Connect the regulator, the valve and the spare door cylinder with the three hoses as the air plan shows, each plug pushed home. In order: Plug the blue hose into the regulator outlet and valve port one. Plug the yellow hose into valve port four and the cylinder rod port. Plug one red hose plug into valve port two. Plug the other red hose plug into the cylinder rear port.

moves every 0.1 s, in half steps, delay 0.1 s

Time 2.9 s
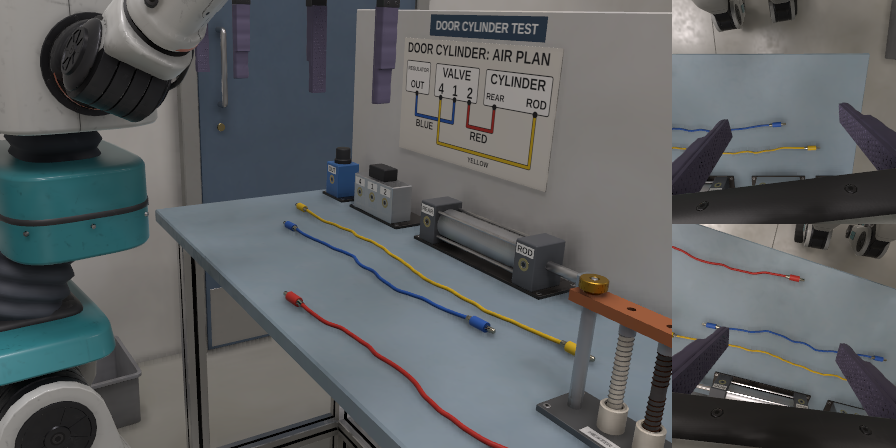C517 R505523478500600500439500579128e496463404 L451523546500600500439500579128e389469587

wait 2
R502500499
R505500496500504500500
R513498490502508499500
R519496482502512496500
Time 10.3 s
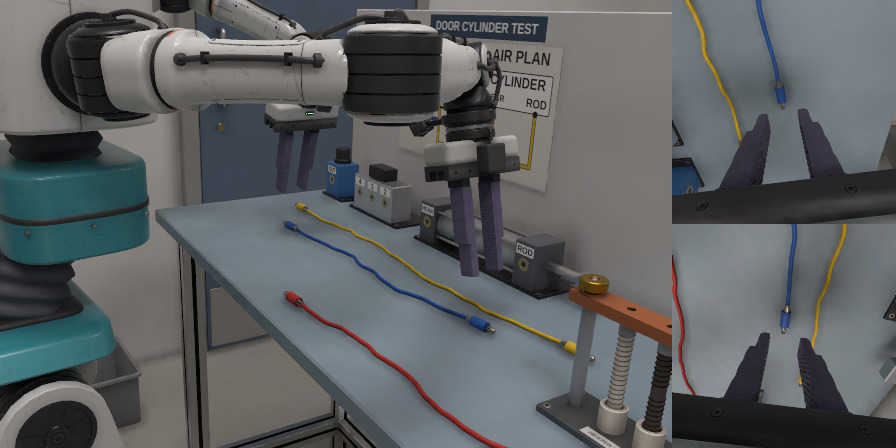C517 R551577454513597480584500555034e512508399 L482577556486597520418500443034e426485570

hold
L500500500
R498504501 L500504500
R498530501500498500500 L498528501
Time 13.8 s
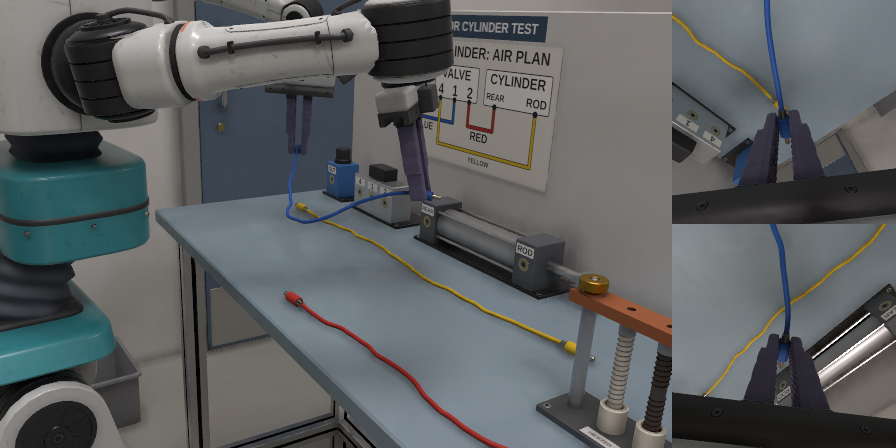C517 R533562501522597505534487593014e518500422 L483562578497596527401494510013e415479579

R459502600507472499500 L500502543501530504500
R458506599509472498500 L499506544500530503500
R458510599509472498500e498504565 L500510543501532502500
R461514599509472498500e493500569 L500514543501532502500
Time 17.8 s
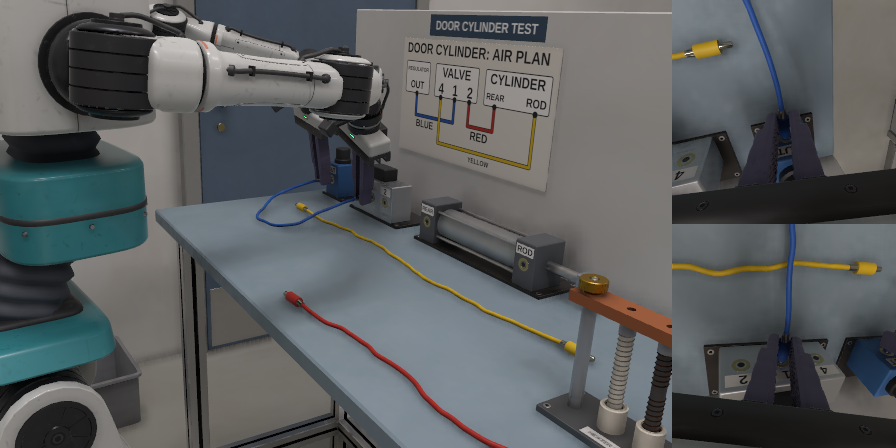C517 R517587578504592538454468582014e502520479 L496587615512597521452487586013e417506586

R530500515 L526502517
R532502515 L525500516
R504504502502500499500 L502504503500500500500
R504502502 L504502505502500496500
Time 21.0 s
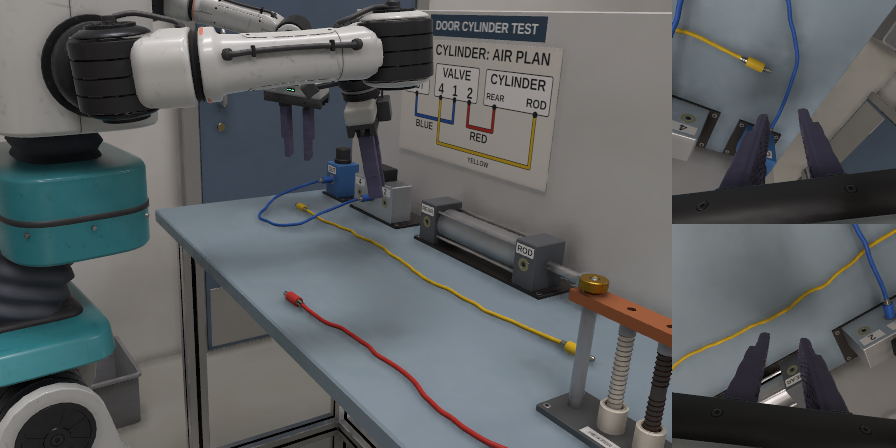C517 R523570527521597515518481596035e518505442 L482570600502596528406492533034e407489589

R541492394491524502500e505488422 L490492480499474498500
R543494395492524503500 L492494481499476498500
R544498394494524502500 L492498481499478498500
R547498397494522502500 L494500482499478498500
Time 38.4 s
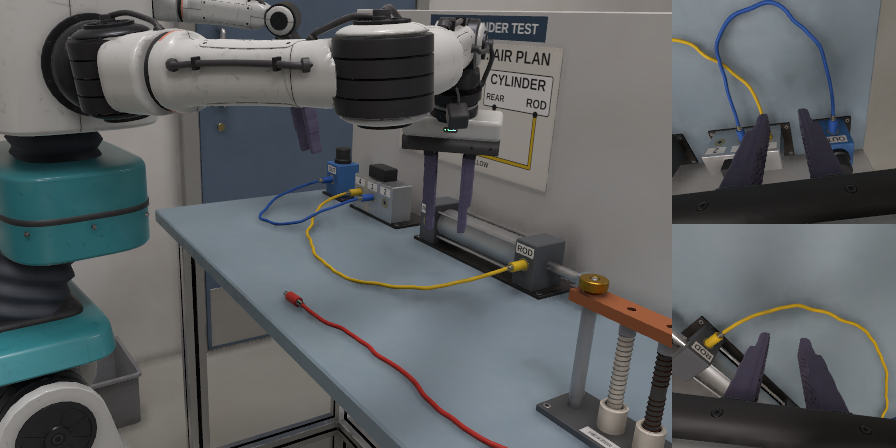C517 R538569478504597523402499520035e509508393 L487563590521597507451505587034e399492595

R411496483500464503500 L461478518501500502500
R408500483500464503500 L462480520502500503500
R406504484501464502500 L464482523
R406506484501464502500 L469486525503500500500
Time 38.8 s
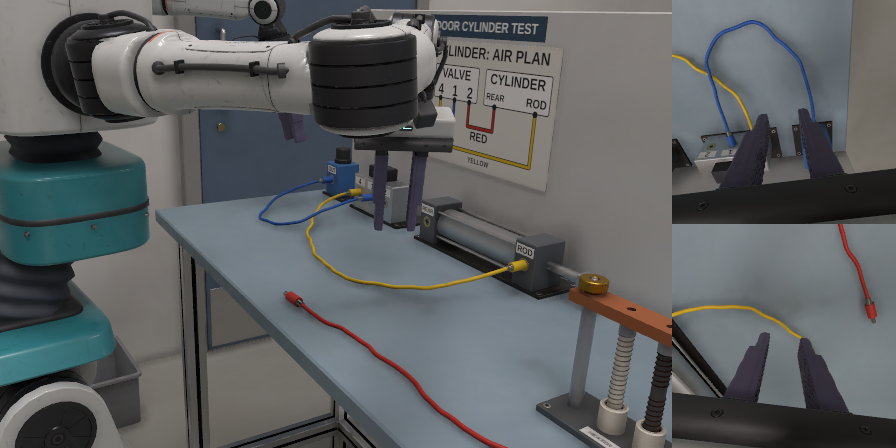C517 R518569475498597523400499492035e504509385 L479559595520598508451503587034e391490597

R408506483500464503500 L471490525
R414510484500464503500 L476494524503500500500
R420514486501464502500 L480498523
R429518487501466502500 L484504522501500502500
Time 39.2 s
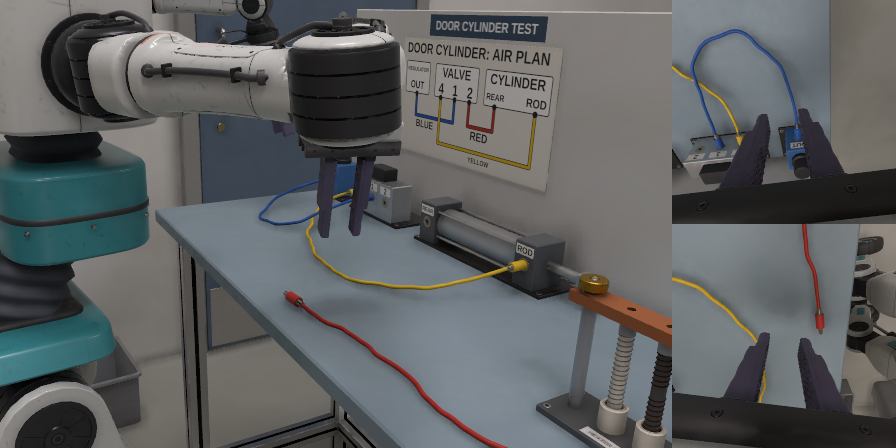C517 R499571471491597522406499465035e501510381 L474557600521597510451502587034e385490599

R439520487500466500500 L489508521501500502500
R454526490500468500500 L498518520e500500500
R468528495500472503500 L504522518503500500500
R483518498500484503500 L505514509
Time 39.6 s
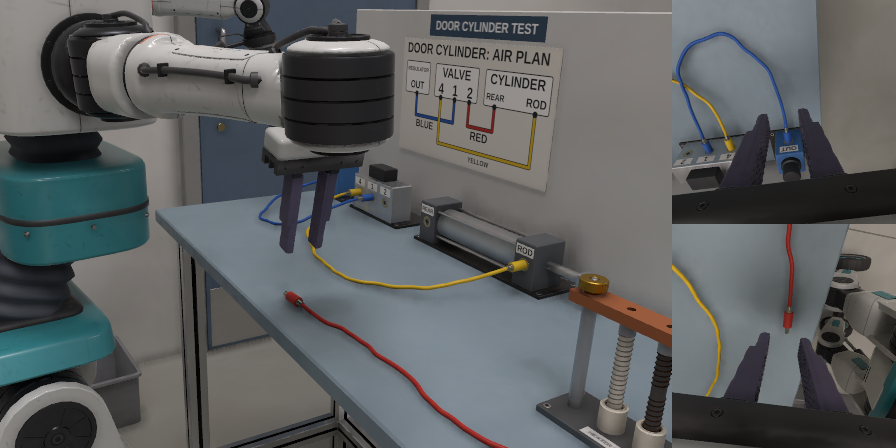C517 R488576469486597520417499444035e501511381 L473560604520597511451500587034e384491599

hold
hold
hold
L501500502
hold
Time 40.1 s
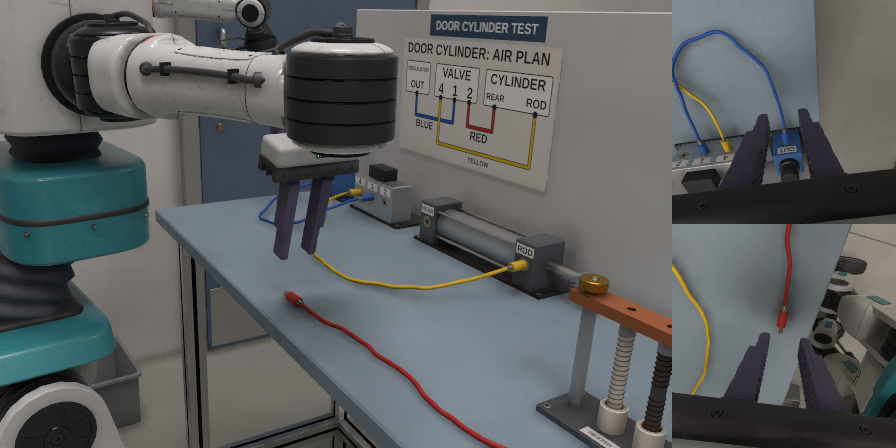C517 R487577469485597519418499442035e501511381 L473561605520597511451500587034e384491599

L500500500
R503500500
hold
R500500500
hold
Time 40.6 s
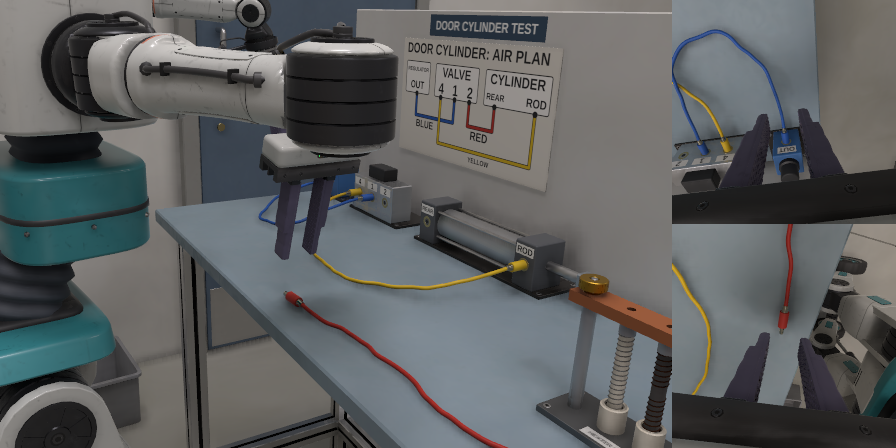C517 R487577469485597519418499443035e501511381 L473561605520597511451500587034e384491599

hold
R501530502502500499500
R501560502
R500570500500502497500
R501566502
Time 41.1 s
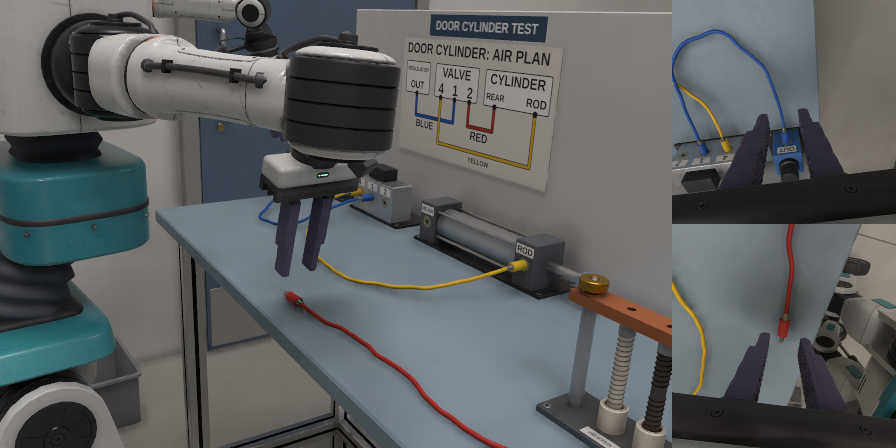C517 R488587469486597520418500443035e501513381 L473561605520597511451500587034e384491599

R501556502
R500542500
R500522500e504498502
hold
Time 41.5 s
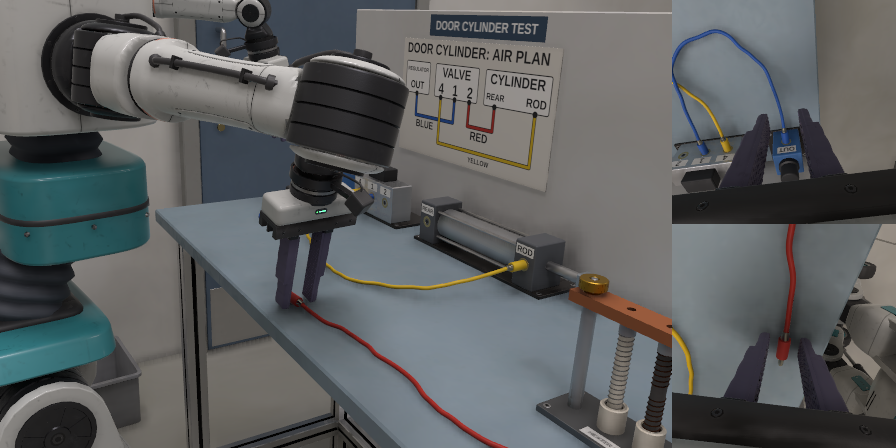C517 R488597469486597520418500443034e502515383 L473561605520597511451500587034e384491599

hold
hold
R500500500500500500466
hold
hold
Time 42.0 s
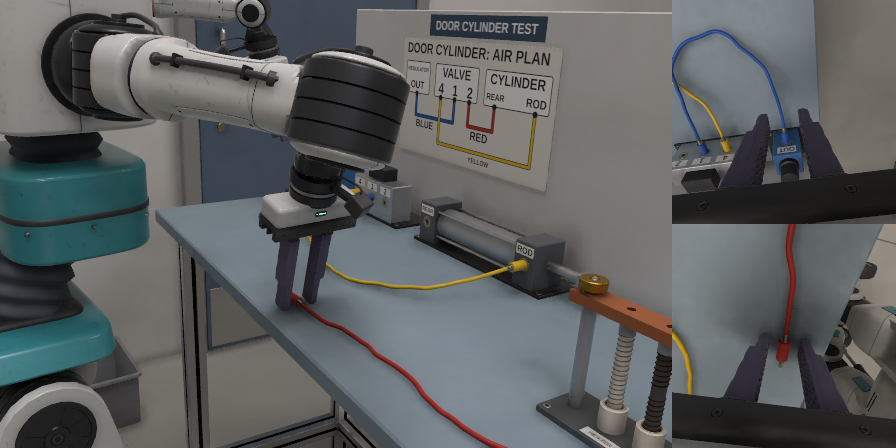C517 R488597469487597520418500443031e502515383 L473561605520597511451500587034e384491599

hold
hold
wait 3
R501464504
R504430512500502500500
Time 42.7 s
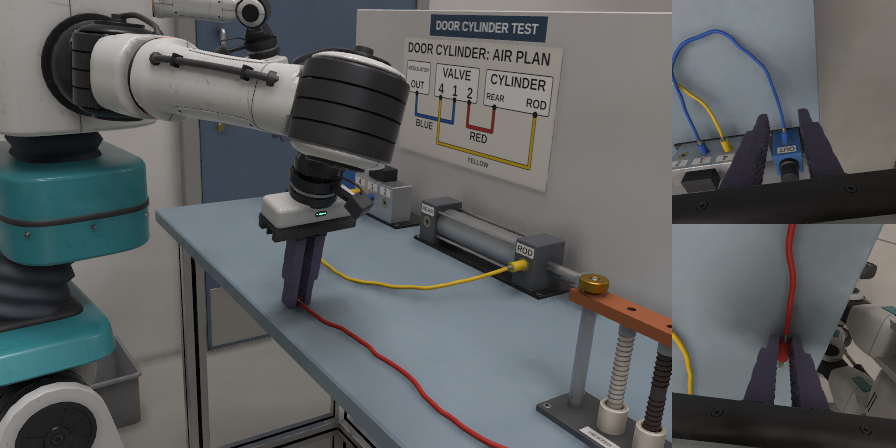C517 R488596469486597520418500443014e502514383 L473561605520597511451500587034e384491599

R510420523500514503500
R514426535499528506500
R517434548502536506500
R520442558502538506500
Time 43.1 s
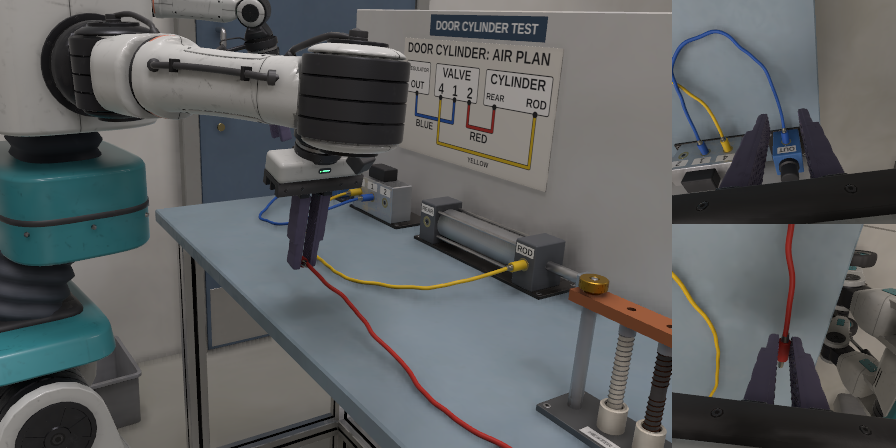C517 R490579475488597522410499456014e505511387 L473561605520597511451500587034e384491599

R525450567501536504500e534476557
R525456574501536504500
R524466580501538504500
R525474584502538503500
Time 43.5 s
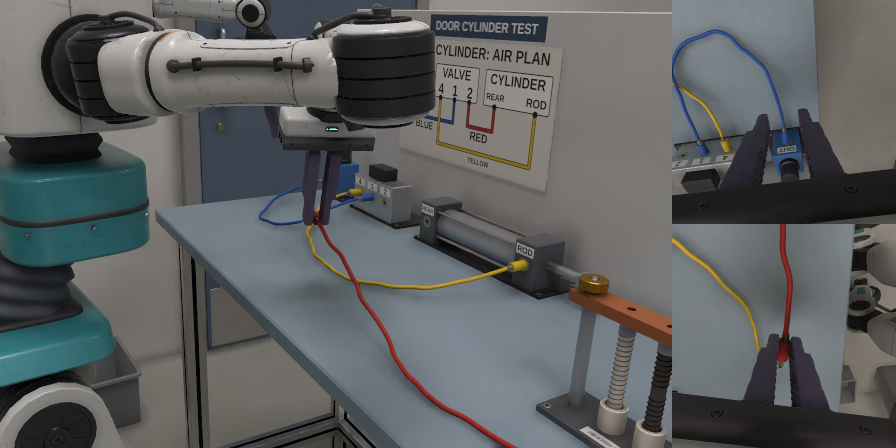C517 R495568491491596525402495483014e513506401 L473561605520597511451500587034e384491599

R526480589504536505500
R523486591504536505500
R522494592502536503500e516482582
R522500592502538503500
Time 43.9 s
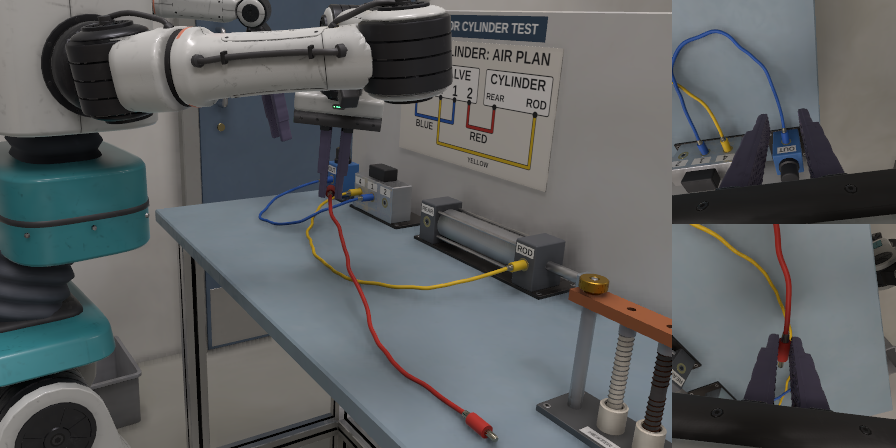C517 R501565510495596528401492510014e518503419 L473561605520597512451500587034e384491599

R522506590502538503500
R521512588502536503500
R518518585502536503500
R517522580504538505500
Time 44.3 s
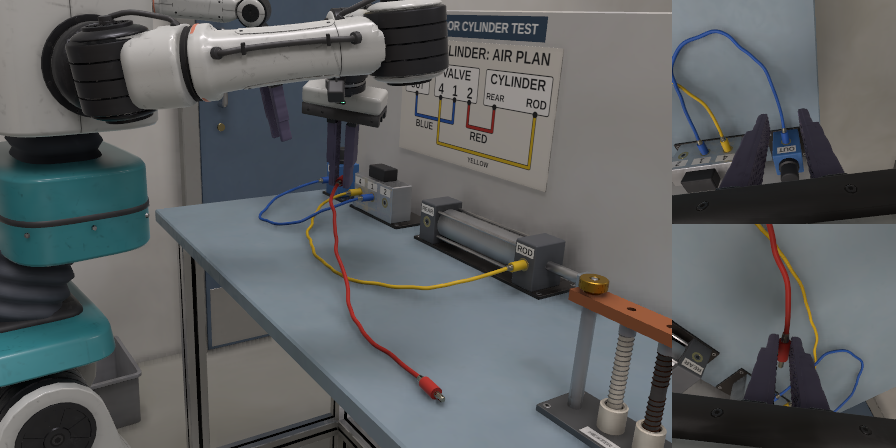C517 R505566530500595530408488537014e518502438 L473561605520597512451500587034e384491599

R516526576504538505500
R515528572502536503500
R515530565501536504500e485508565
R516532559501536504500e483508556
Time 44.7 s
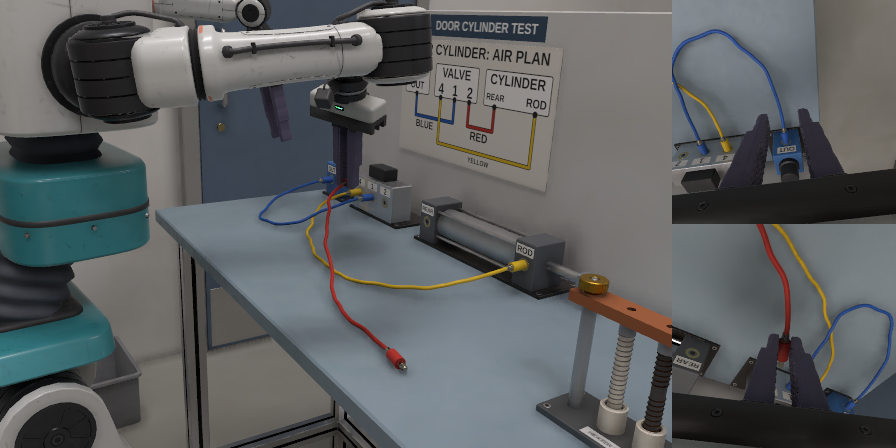C517 R508572546505595530423485561014e516505454 L473561605520597511451500587034e384491599

R517534550502536503500
R515536545502536503500
R516538540502534503500
R521540540502528503500
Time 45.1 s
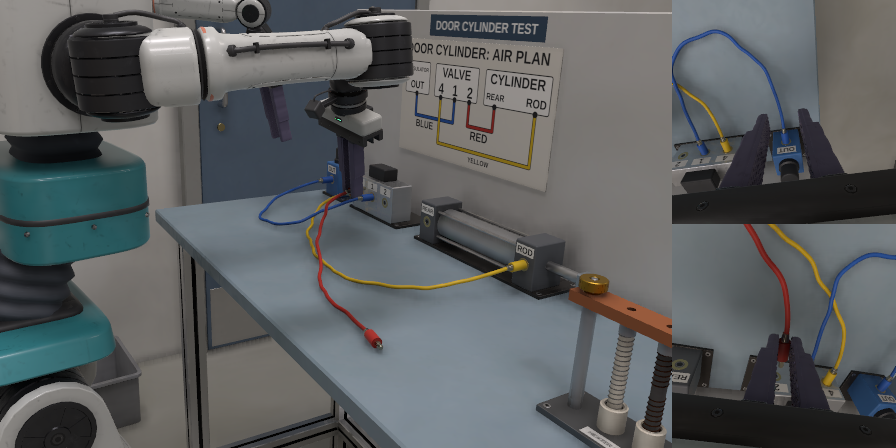C517 R512579557510595529443482580014e512508465 L473561605520597511451500587034e384491599

R528538536501516502500
R532532531
R521518517
R507506505
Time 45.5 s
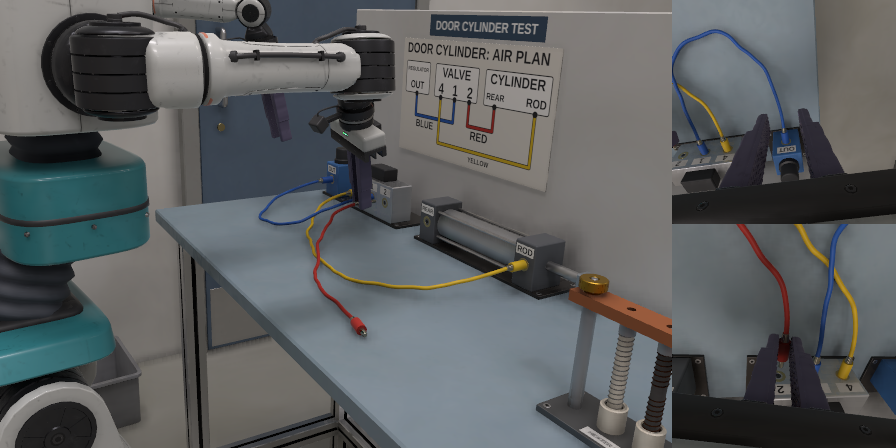C517 R517587565511596528452481585014e508513471 L473561605520597511451500587034e384491599

hold
hold
hold
R506500501
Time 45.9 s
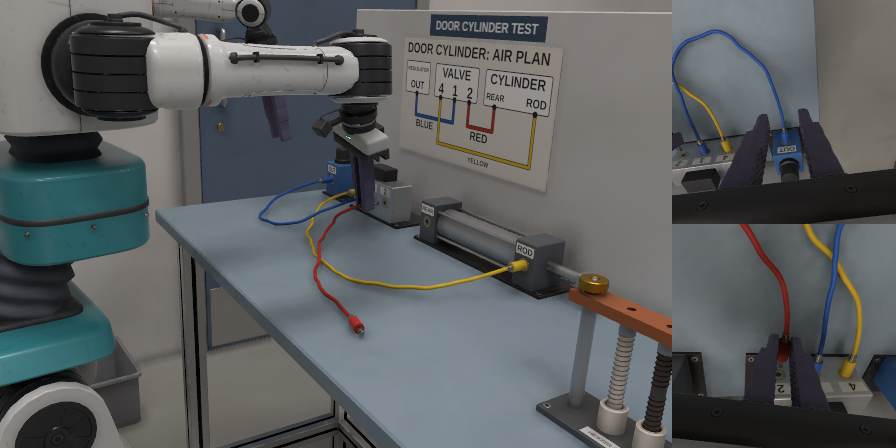C517 R518587565512595528451481585014e508513471 L473561605520597511451500587034e384491599

R510500503
R509500505
R509500505
R509500505
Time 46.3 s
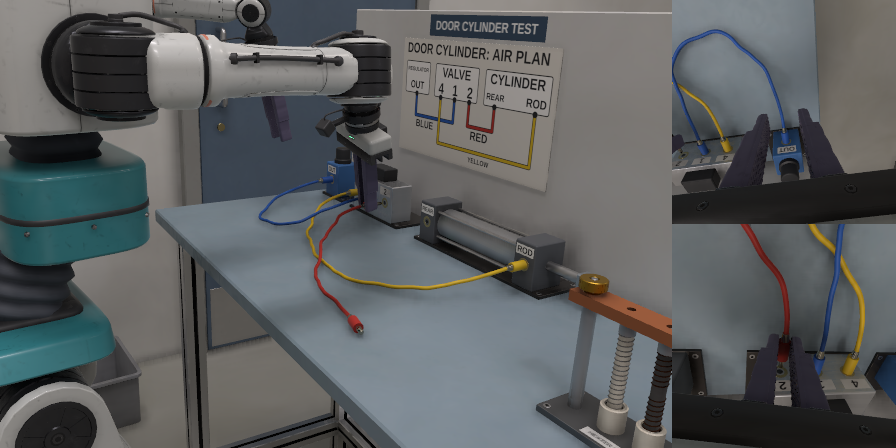C517 R519587566511595528451481585014e508514472 L473561605520597511451500587034e384491599

R509498505
R509498505
R509500505
R509500505
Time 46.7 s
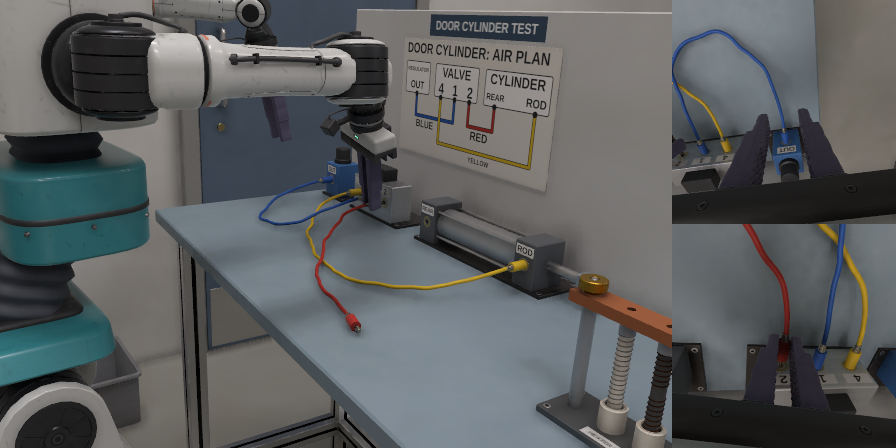C517 R521587566511595528451481585014e507514474 L473561605520597511451500587034e384491599

R512498506500502497500
R515498509
R517498509
R516498508
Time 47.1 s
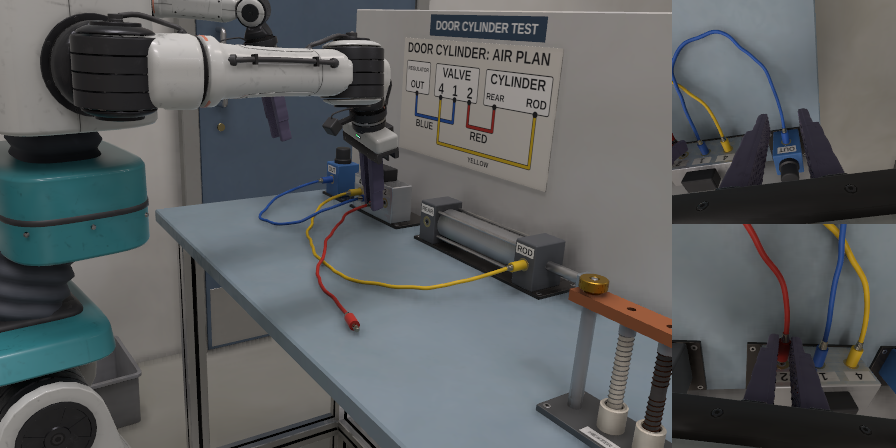C517 R523587567511596527452482586014e505515475 L473561604520597511451500587034e384491599

R519498511503500498500
R521498511
R525500513
R530500515
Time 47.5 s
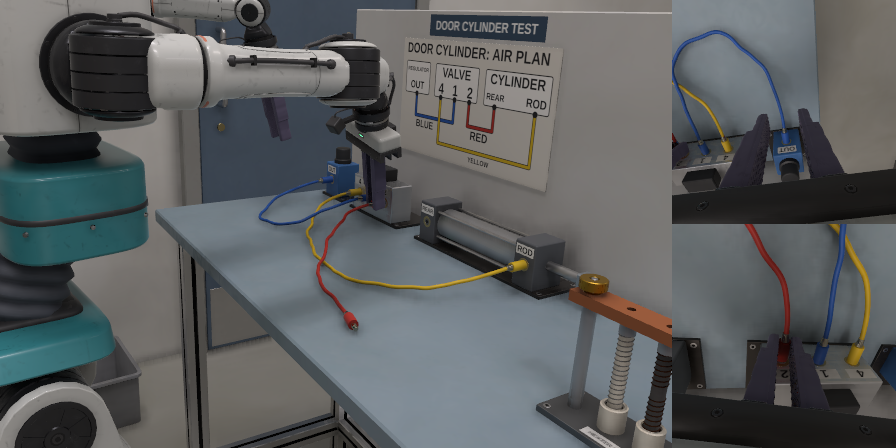C517 R523587568510596526452481586014e504515477 L473560604520597512451500587034e384491599

R525498513
R530498515
R501502502500500500500
R501502502
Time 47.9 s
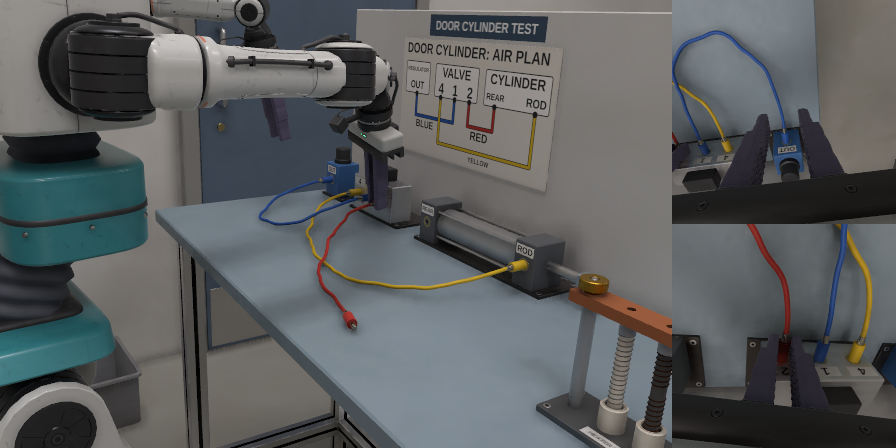C517 R524587568509596526451482586014e504516478 L473560604520597512451500587034e384491599

hold
hold
hold
hold
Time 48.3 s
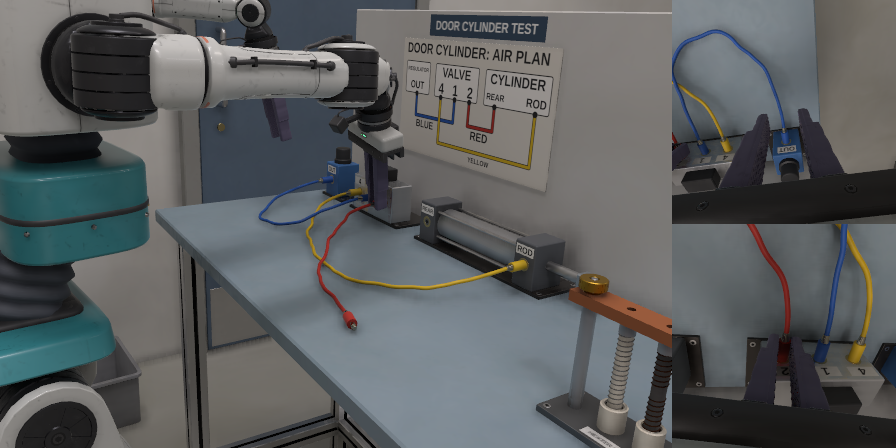C517 R524587568509596526452482586014e504516477 L473561605520597511451500587034e384491599

R498502501
R496502498
hold
R495502497
hold
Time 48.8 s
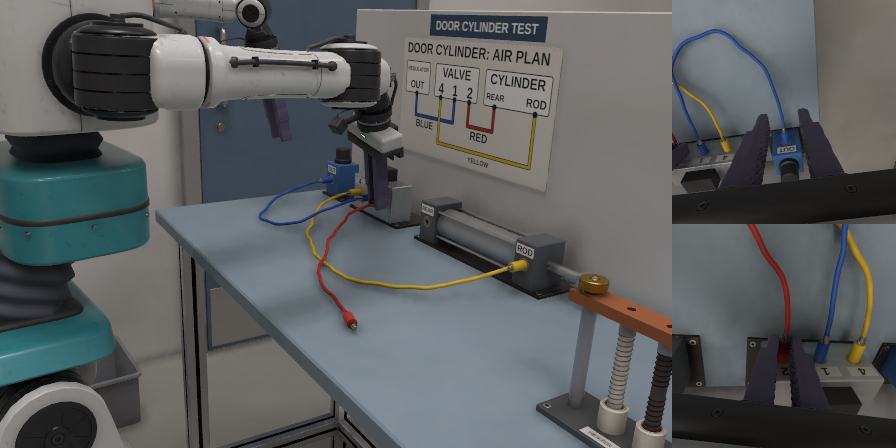C517 R524587568510596527451481585014e505515476 L473561605520597511451500587034e384491599

hold
R496502498498500501521
R497502500
hold
hold
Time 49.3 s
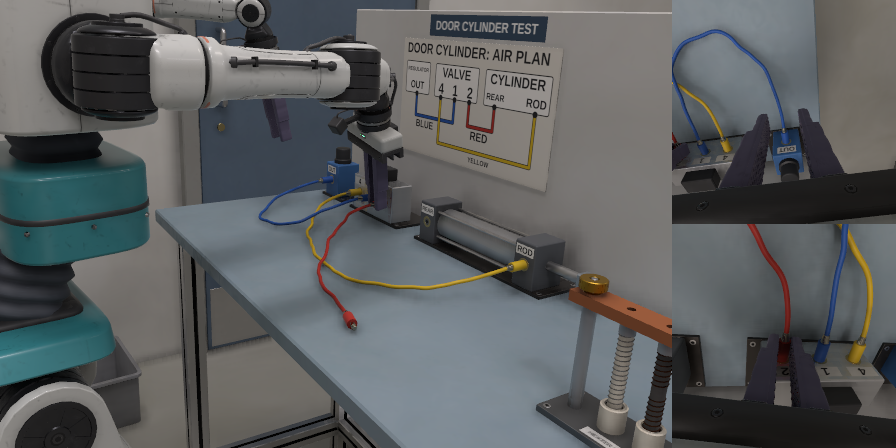C517 R524587568510596526451482585022e504516477 L473561605520597511451500587034e384491599

R500498500
R500494497500502500500
R498478491500508500500
R498464484498518501500
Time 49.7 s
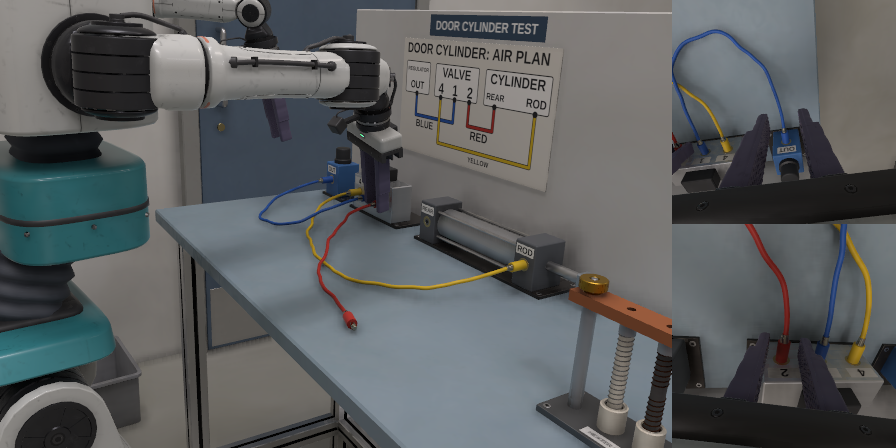C517 R524587568510596526453482586035e505514476 L473561605520597511451500587034e384491599

R497462477496528501500
R496466472496534501500
R496472465496536501500e509468485
R495472455494536502500
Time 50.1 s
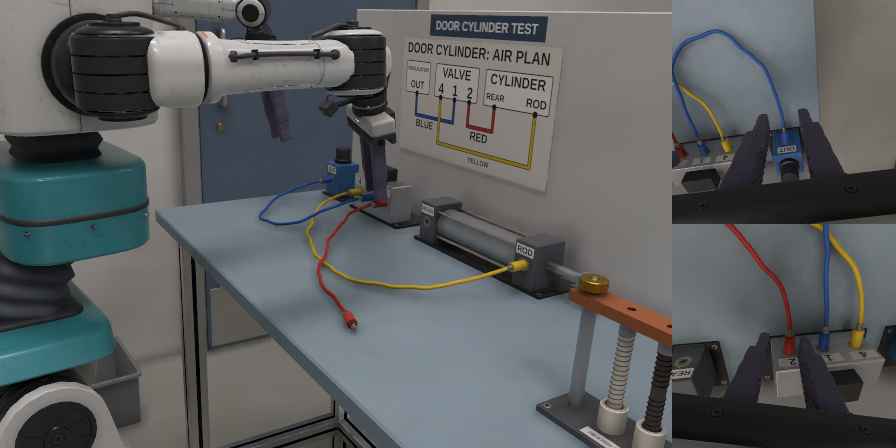C517 R523579562515597521472484595035e507508473 L473561605520597511451500587034e384491599

R492474445494538502500
R491476436494538502500
R489478425494536502500
R489482415494536502500
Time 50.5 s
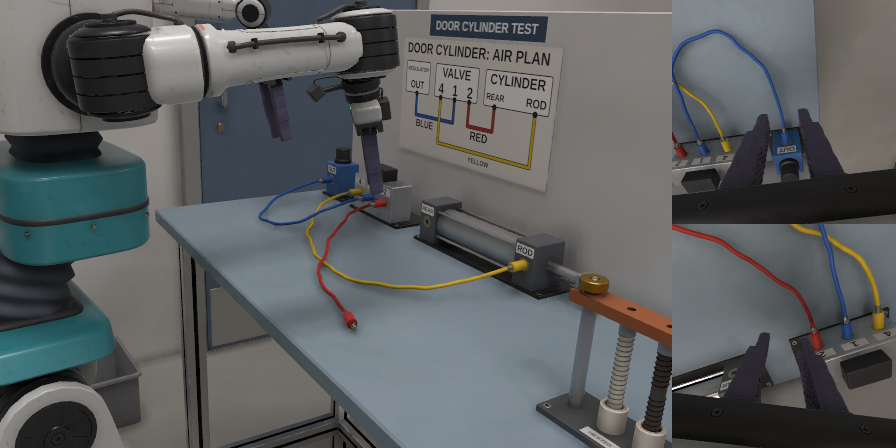C517 R521574552519597514497487599035e510504467 L473561605520597511451500587034e384491599

R486484404494538502500
R484486396494538502500e521478433
R485490393494536502500
R484494388494534502500
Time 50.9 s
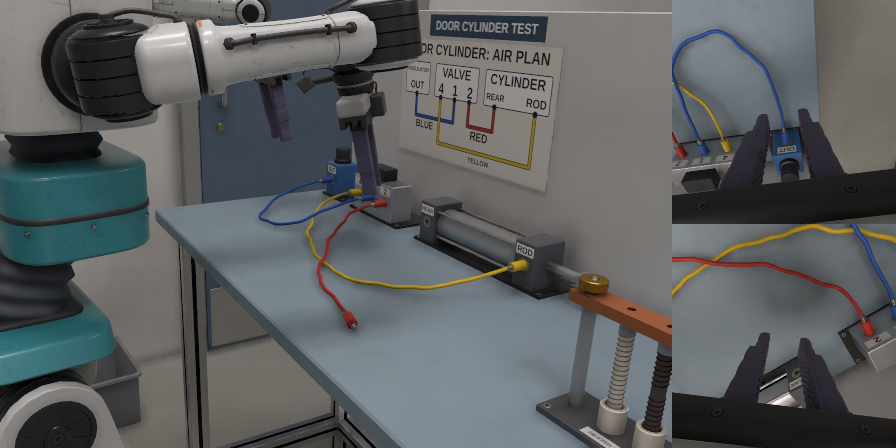C517 R518569528521598504528490595035e516499449 L473561605520597511451500587034e384491599

R484496388494532502500
R484498388494532502500
R484500388494532502500e502492425
R484502388494532502500
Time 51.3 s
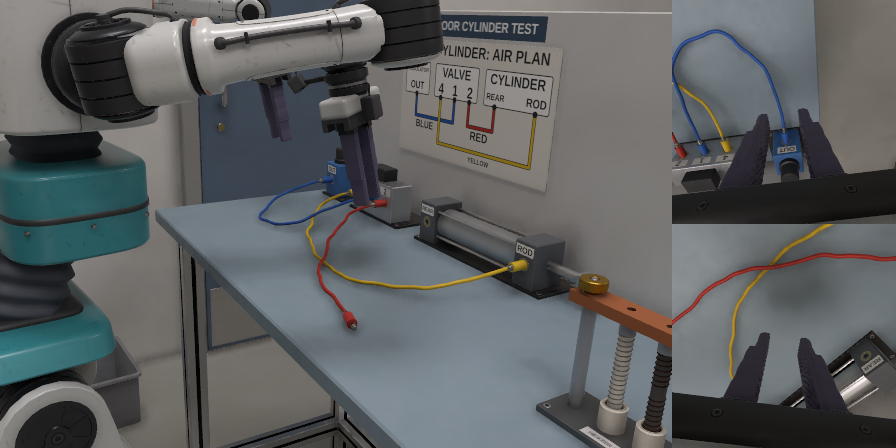C517 R514569504520598496551493586035e518498431 L473561605520597511451500587034e384491599

R484504388494532502500
R482508390492532503500
R482510390492532503500
R483514391494534502500
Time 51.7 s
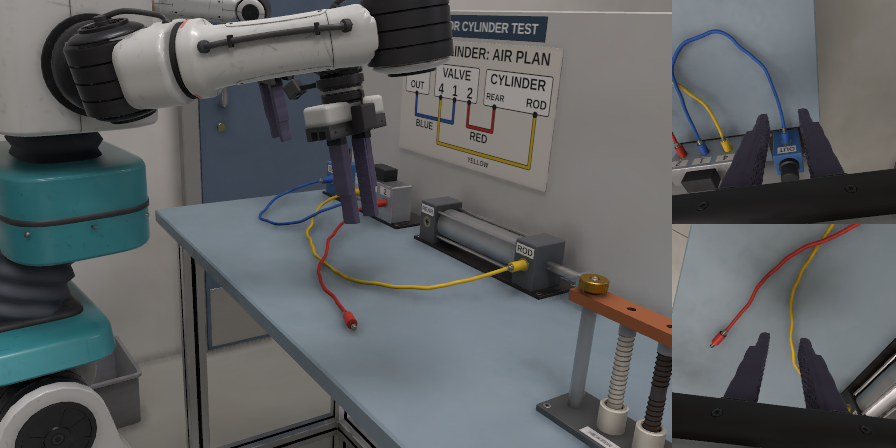C517 R511570480517598488570496571035e516500412 L473561605520597511451500587034e384491599

R484518398494536502500
R485522410493536501500
R490526432493534501500
R491528453494530502500
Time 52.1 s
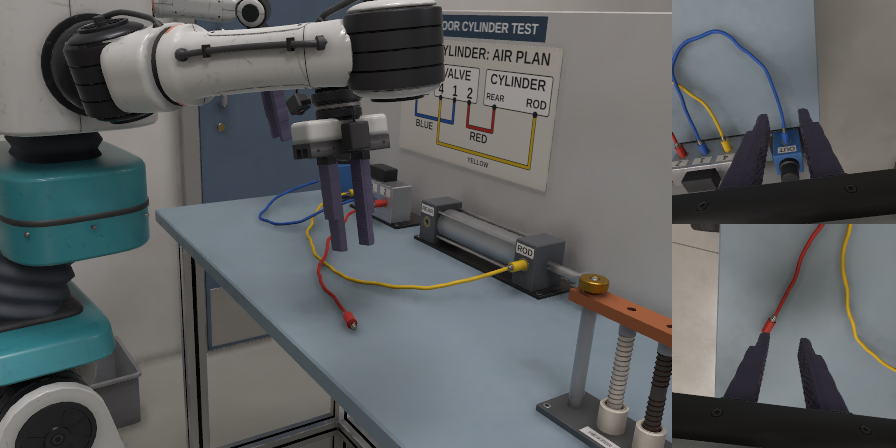C517 R507574459513597481586498551035e511504397 L473561604520597511451500587034e384491599

R493518475
R498506491498504501500
hold
hold
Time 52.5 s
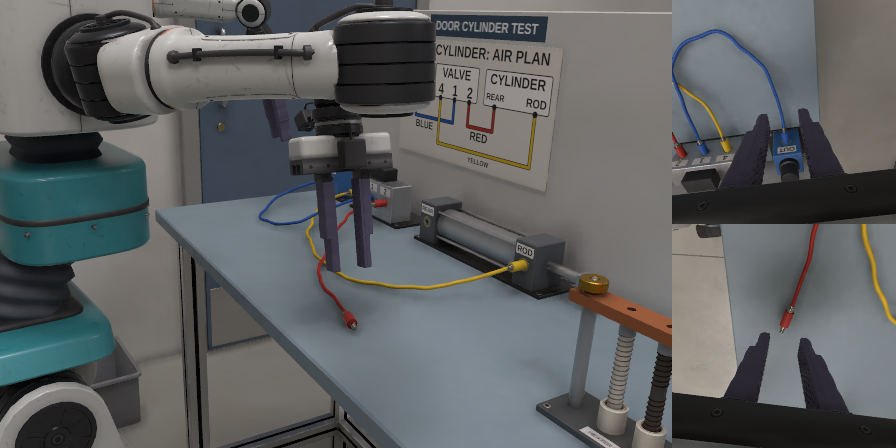C517 R507577454510597478591500541035e510506395 L473561605520597511451500587034e384491599

R502530503500502500500
R504560505e507510515
R502570503500502500500
R501566502
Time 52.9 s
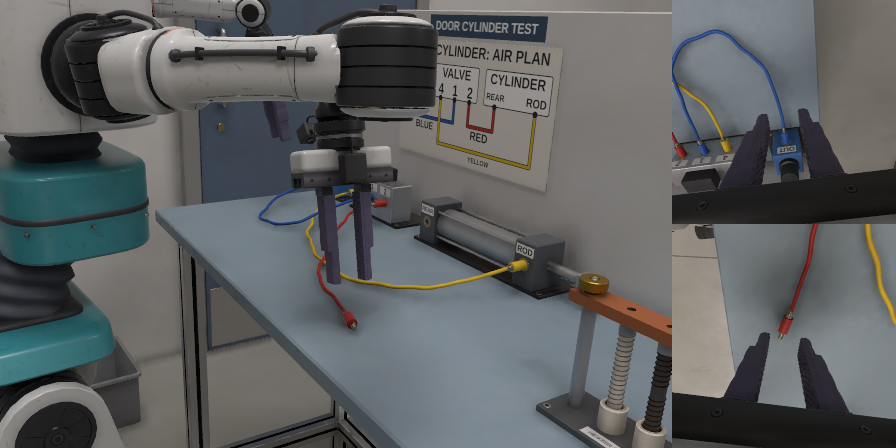C517 R507585455509597477592501540035e512508397 L473561605520597511451500587034e384491599

R500556500
R500542500502500499500
R500522500
hold
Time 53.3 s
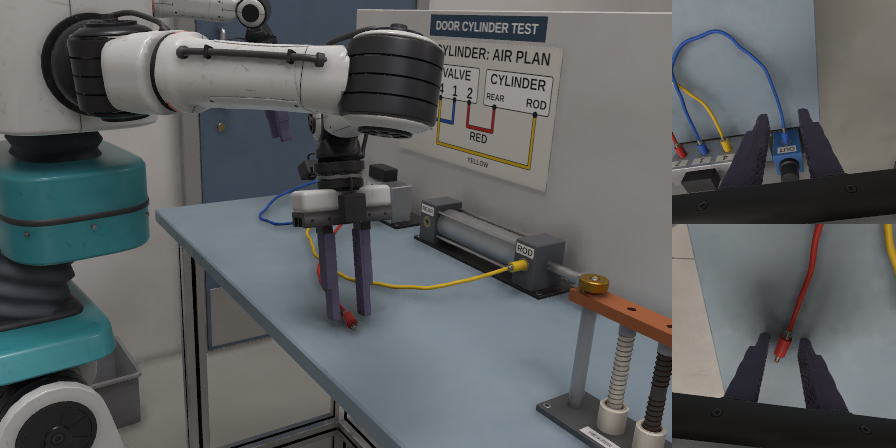C517 R507596455510597477592500540035e512511399 L473561605520597511451500587034e384491599

R500500500
hold
R500500500500500500466
hold
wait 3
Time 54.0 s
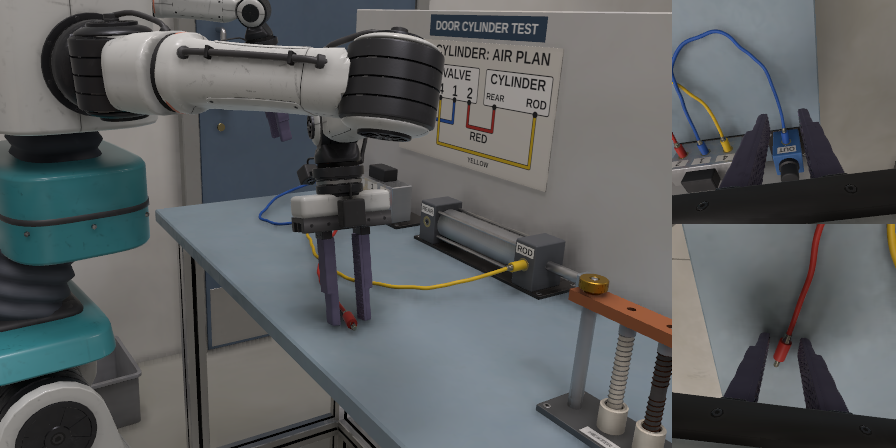C517 R507597455510597478592500540022e512511399 L473561605520597511451500587034e384491599

hold
hold
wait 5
R500464503
R503430508500498500500
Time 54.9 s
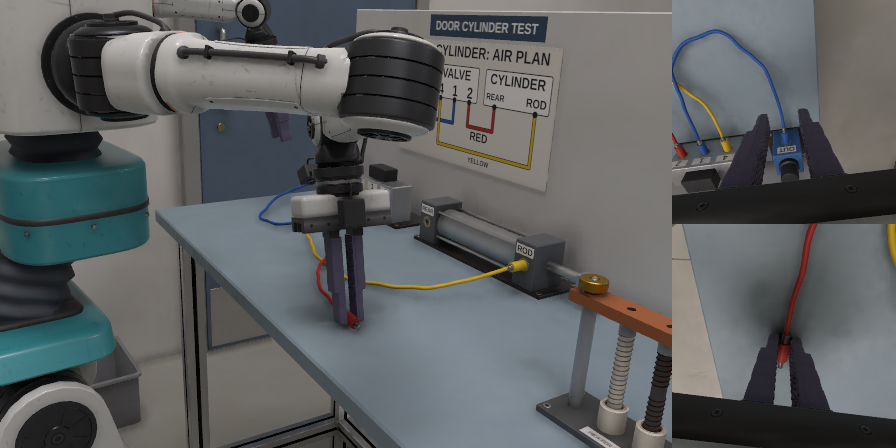C517 R507594455510597478592500540014e512510398 L473561605520597511451500587034e384491599

R509420518500484500500
R512426529498470501500e506466521
R518432539497464500500
R521440547499464498500
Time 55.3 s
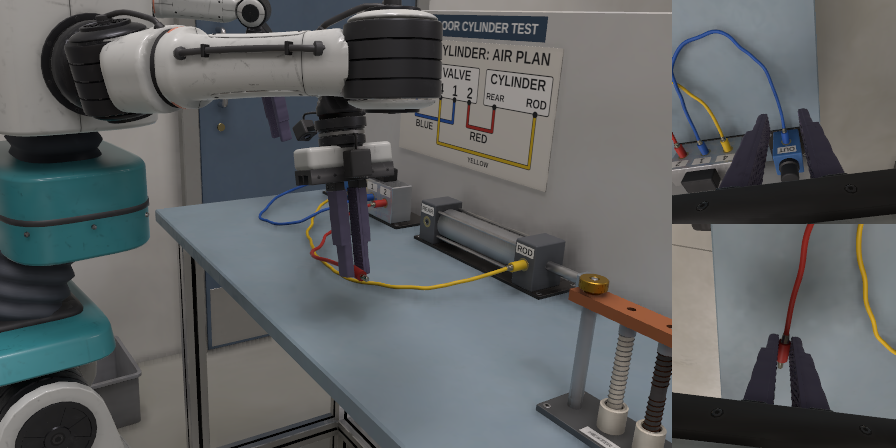C517 R510577461514597480583500556014e513504401 L473561605520597511451500587034e384491599

R522450551500462500500
R523460558500462500500
R523468566500464500500
R523474568500464500500
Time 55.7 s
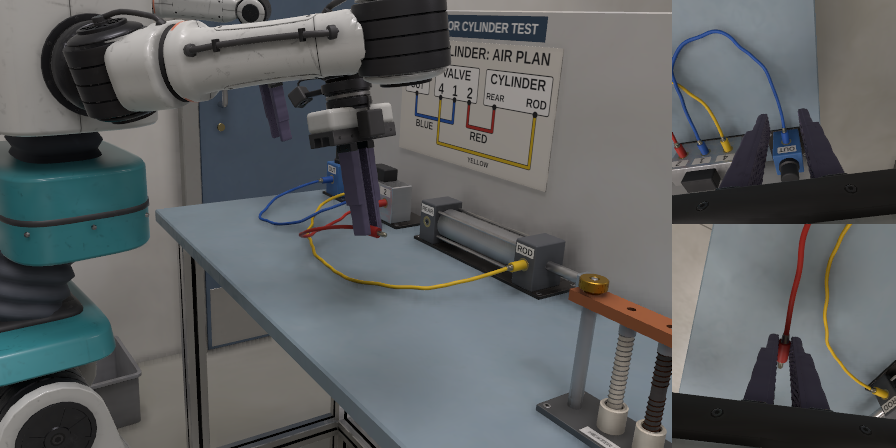C517 R515568474519597484564501577014e516499411 L473561605520597511451500587034e384491599

R523480571502462499500
R524488573502462499500
R522494574502462499500e505488552
R520500574503462500500
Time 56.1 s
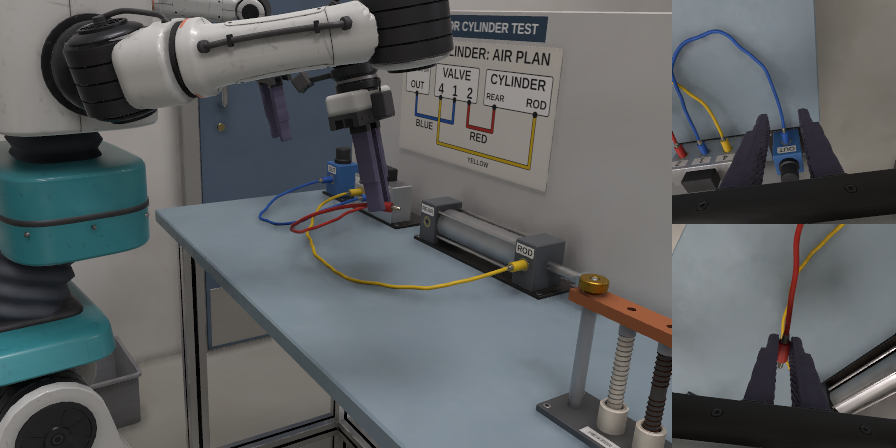C517 R520565490522597490539501592014e517497423 L473561605520597512451500587034e384491599

R520506574502462499500
R518512572500464500500
R515516572500464500500
R515520567502462499500
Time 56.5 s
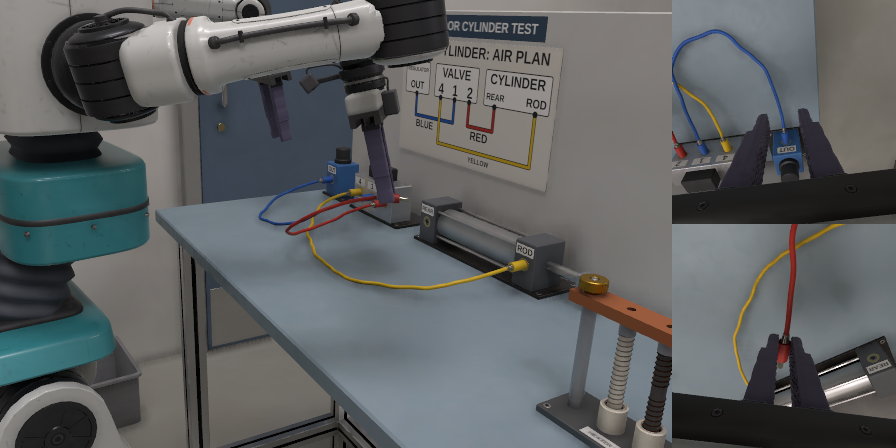C517 R524567506524597496512501599014e518498434 L473561605520597511451500587034e384491599

R514524563502462499500
R513528559503462500500
R513530556503462500500e498510527
R514530550502464499500
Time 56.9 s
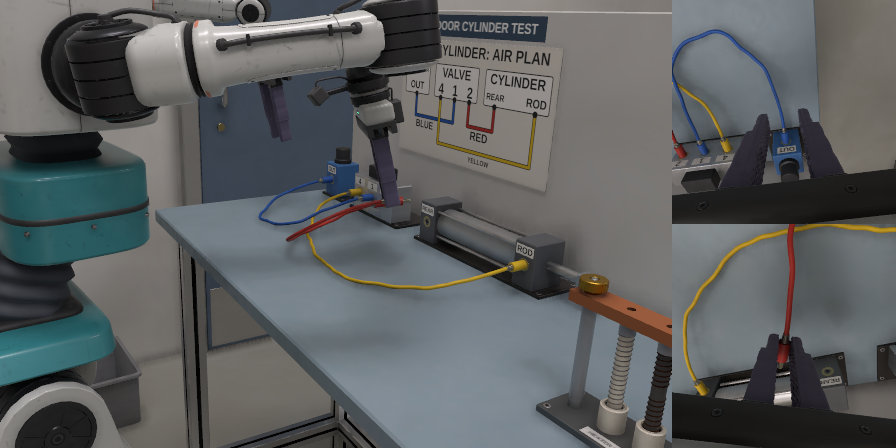C517 R526572517524597503487501599014e518501440 L473561605520597511451500587034e384491599

R513530546502464499500
R511534540500462500500
R514536537500466500500
R517538535502472499500
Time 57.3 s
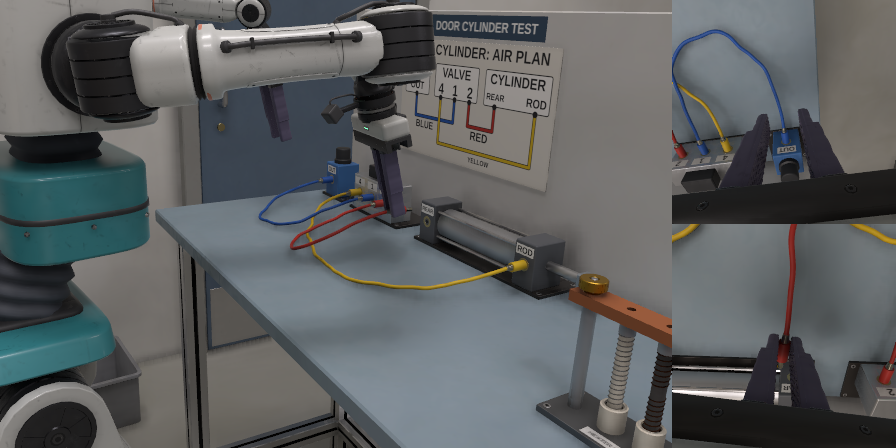C517 R529581528522597510457501590014e517505447 L473561605520597511451500587034e384491599

R527538532502484499500
R532534528
R522518518
hold
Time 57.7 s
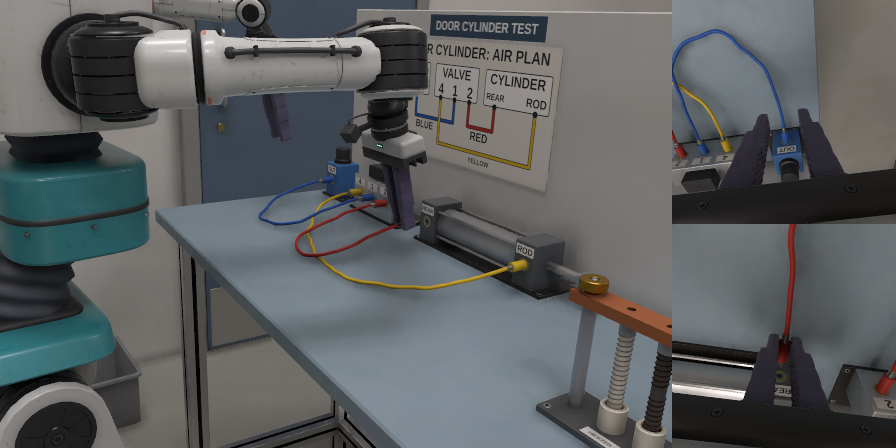C517 R535587534521597511451500587014e516510452 L473561605520597511451500587034e384491599

hold
R499500498
hold
hold
R503500500
